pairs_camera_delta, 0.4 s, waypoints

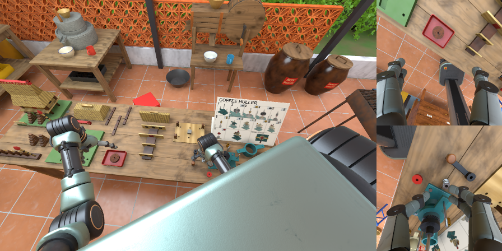R 98 193 846, 6 50 86, -47 -74 47, 36, tips 0 -27 146, 12 26 147, -12 26 147. L -429 132 709, 0 54 84, 90 -37 24, 126, tips 0 75 145, 12 -74 147, -12 -74 147. Base. Head -26 57. Camera 1680, 0 -54 -84

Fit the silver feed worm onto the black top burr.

R: position x=-1 y=+2 z=+48 rotation rx=-2.1 ry=-1.8 rz=+3.9 grip=+1 thumb thumb_x=+0 thumb_y=+1 thumb_z=+0 index index_x=+0 index_y=+0 index_z=+1 middle middle_x=+0 middle_y=+0 middle_z=+0 | L: position x=+1 y=+0 z=+0 rotation rx=-0.1 ry=-0.1 rz=+0.0 | base forward=+0 left=+0 turn_left=+0.0
